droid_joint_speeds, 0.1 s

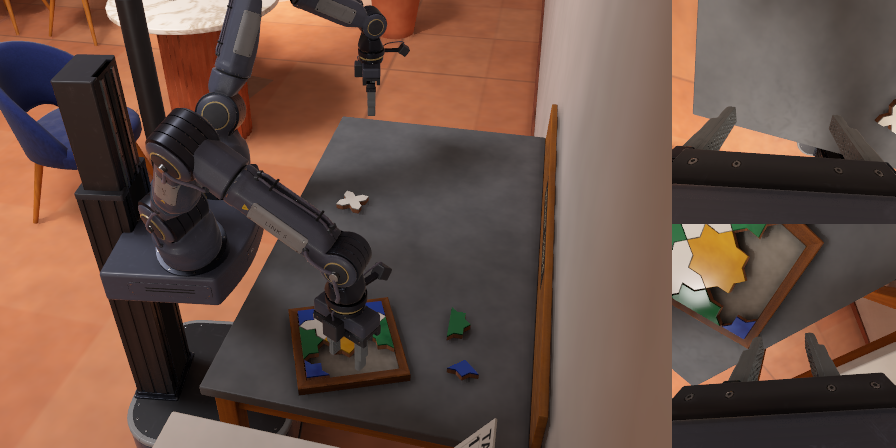R joints 35 25 8 87 -24 61 -72, 438 -463 120, 0 0 -100, 82 -57 0, 48. L joints 2 18 -26 93 -12 61 -18, 424 417 163, 1 1 -100, 6 -100 -1, 110. Torso joints 483. Base. Camera 530 -1277 1044, -10 79 -61, 99 10 -3

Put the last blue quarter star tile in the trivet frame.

[-0.34, 0.47, -0.04, -0.51, -0.05, 0.11, 0.52, 0.56, 0.00, 0.00, 0.00, 0.00, 0.00, 0.00, 0.00, 0.01, 0.000, 0.000, 0.000, 0.00]
